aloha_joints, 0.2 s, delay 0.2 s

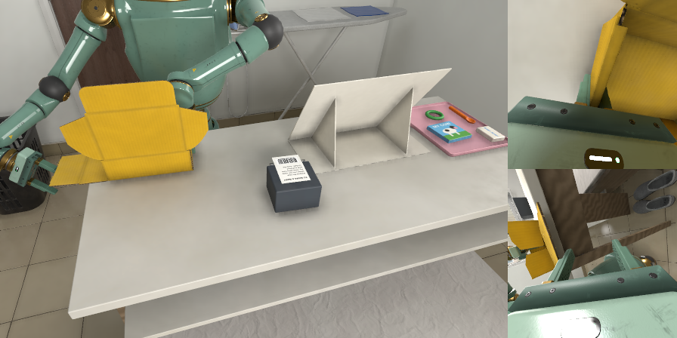R joints 33 37 4 51 127 -117 15, 494 -397 731, 19 81 -56, 5 -58 -82, 70. L joints 103 12 -115 93 113 -78 107, 472 26 803, 0 1 -100, 7 -100 -1, 9. Torso joints 255. Base. Camera 1351 127 1400, -78 9 -62, 12 99 -1
[1.797, 0.203, -2.005, 1.618, 1.965, -1.355, 1.861, 0.08, 0.574, 0.650, 0.061, 0.892, 2.210, -2.038, 0.263, 0.64, 0.255, 0.000, 0.000, 0.000]

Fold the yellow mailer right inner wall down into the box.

[1.779, 0.197, -2.011, 1.604, 1.950, -1.345, 1.853, 0.00, 0.550, 0.691, 0.046, 1.014, 2.277, -2.055, 0.380, 0.64, 0.255, 0.000, 0.000, 0.000]
